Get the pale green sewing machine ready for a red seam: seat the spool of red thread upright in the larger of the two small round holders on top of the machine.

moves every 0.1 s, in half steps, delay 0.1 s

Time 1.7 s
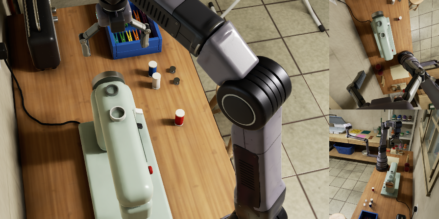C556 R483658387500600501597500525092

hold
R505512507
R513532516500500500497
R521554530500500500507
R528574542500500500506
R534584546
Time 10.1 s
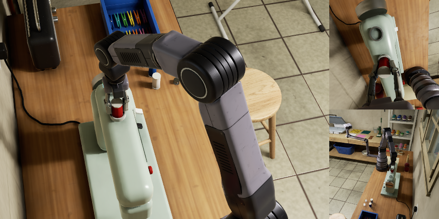C556 R480727404500600500597500526030

hold
hold
hold
R500488500500500500520
R500464500
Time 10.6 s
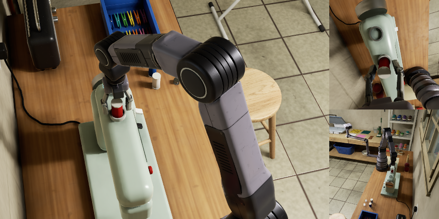C556 R480726404500600500597500526043

R500436500500500500535
R500414500
R500414500500500500537
R500436500
R500460500
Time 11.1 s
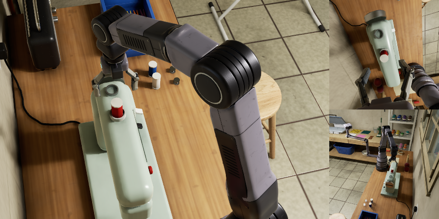C556 R480706404500600500597500526080

hold
R500498500
hold
hold
hold
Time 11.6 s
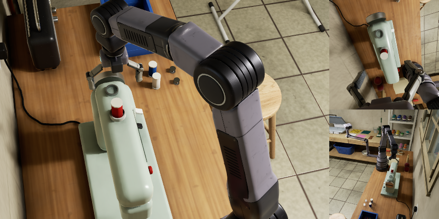C556 R480705404500600500597500526092

hold
hold
hold
hold
hold
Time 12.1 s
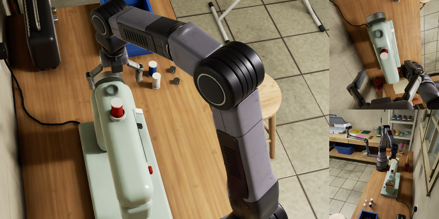C556 R480705404500600500597500526092

done
